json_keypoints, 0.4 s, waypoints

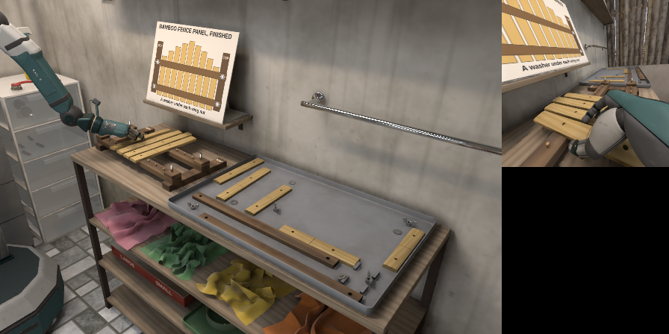R 489 521 63, 1 77 -64, 99 7 10, 25, tips 16 19 124, 15 73 125, 6 45 63. Base. Camera 1689 -292 650, -56 69 -46, 78 63 0
{"arm": {"points": [487.7, 428.9, 139.5, 466.4, 519.4, 60.3, 510.9, 522.7, 64.8], "thumb": [15.9, 19.0, 124.4], "index": [15.5, 73.2, 125.4], "middle": [6.4, 44.7, 62.8]}, "base": [0.0, 0.0, 0.000]}

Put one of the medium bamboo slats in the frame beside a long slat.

{"arm": {"points": [484.7, 424.9, 165.7, 462.4, 514.8, 85.9, 508.7, 518.4, 90.8], "thumb": [16.0, 18.8, 124.4], "index": [15.4, 76.8, 125.6], "middle": [6.4, 43.7, 66.8]}, "base": [-0.2, 0.0, 0.001]}
